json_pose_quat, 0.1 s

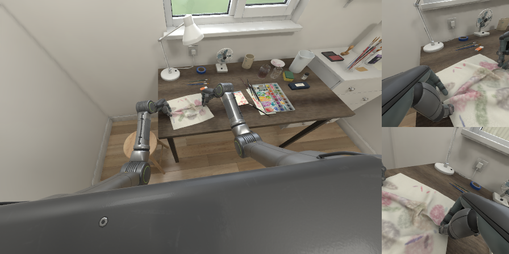R 736 -186 18, -5 20 -98, 98 22 -1, 0, tips 18 46 150, 20 60 149, 7 53 75, -12 51 67, -26 50 61. L 690 62 18, -3 -41 -91, -100 0 3, 14, tips 19 -32 149, 18 -75 149, 8 -52 88, -12 -47 79, -25 -47 71. Camera 122 -10 728, 51 -7 -85, -13 -99 0
{"right": {"position": [0.736, -0.186, 0.018], "rotation": [0.082, -0.623, -0.776, -0.060], "gripper": 0.000, "thumb": [0.018, 0.046, 0.150], "index": [0.020, 0.060, 0.149], "middle": [0.007, 0.053, 0.075], "ring": [-0.012, 0.051, 0.067], "little": [-0.026, 0.050, 0.061]}, "left": {"position": [0.690, 0.062, 0.018], "rotation": [0.159, 0.694, -0.688, 0.139], "gripper": 0.014, "thumb": [0.019, -0.032, 0.149], "index": [0.018, -0.075, 0.149], "middle": [0.008, -0.052, 0.088], "ring": [-0.012, -0.047, 0.079], "little": [-0.025, -0.047, 0.071]}}

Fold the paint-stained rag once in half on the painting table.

{"right": {"position": [0.736, -0.186, 0.014], "thumb": [0.023, 0.091, 0.127], "index": [0.028, 0.021, 0.127], "ring": [-0.013, 0.051, 0.067]}, "left": {"position": [0.687, 0.061, 0.014], "rotation": [0.162, 0.696, -0.687, 0.131], "gripper": 0.006, "thumb": [0.018, -0.040, 0.148], "index": [0.018, -0.073, 0.149], "ring": [-0.012, -0.048, 0.078], "little": [-0.025, -0.047, 0.070]}}
